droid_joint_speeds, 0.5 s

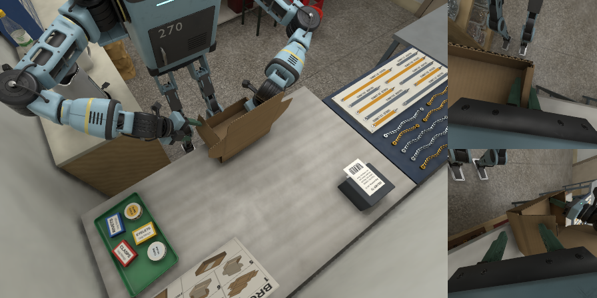R joints 101 58 -107 114 111 -40 35, 406 -151 108, -3 66 -75, -4 75 66, 65. L joints 83 29 -88 91 90 -90 66, 388 127 23, -42 -2 -91, -7 100 0, 9. Torso joints 467. Base. Camera 863 -266 816, -41 22 -88, 51 86 -3

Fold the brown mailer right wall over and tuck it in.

[0.15, -0.38, -0.28, -0.01, -0.47, 0.12, 0.63, 0.50, 0.01, 0.00, 0.00, 0.01, 0.00, 0.00, 0.01, 1.00, -0.002, 0.000, 0.000, 0.000]
